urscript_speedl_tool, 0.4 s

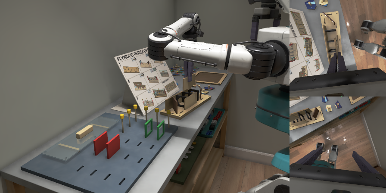R 553 188 1215, 0 100 0, 88 0 48, 128. L 193 323 1139, 0 100 -1, 81 0 -58, 5. Base. Camera 483, -1 34 94, 100 2 0

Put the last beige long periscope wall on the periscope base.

speedl(in_tool([0.000, 0.000, 0.000, 0.00, 0.00, 0.00]), a=5) # right
rq_move(0) # right
speedl(in_tool([0.224, 0.019, 0.003, 0.00, 0.00, 0.05]), a=5) # left
rq_move(255) # left
set_base([0.000, 0.000, 0.000])
